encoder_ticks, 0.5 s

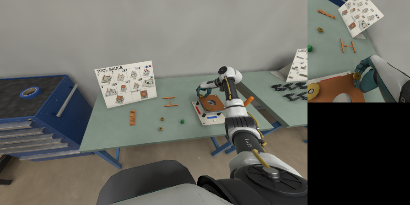R joints 39 42 65 64 -88 -56, 530 -480 964, 0 0 -100, 73 68 0, 20, tips 15 27 124, 24 62 125, 6 62 125, -10 41 64, -21 39 58. Torso joints 402. Base. Head -12 48. Camera 75 -22 1502, 64 -14 -75, -21 -98 0
2494,2521,2788,2781,1043,1416,20,15,27,124,24,62,125,6,62,125,-10,41,64,-21,39,58,402,0,0,2048,1911,2594

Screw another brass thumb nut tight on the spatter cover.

2296,2502,3070,2445,1204,2129,5,17,46,119,22,52,122,6,52,121,-10,40,59,-21,40,54,402,0,0,2048,1911,2594
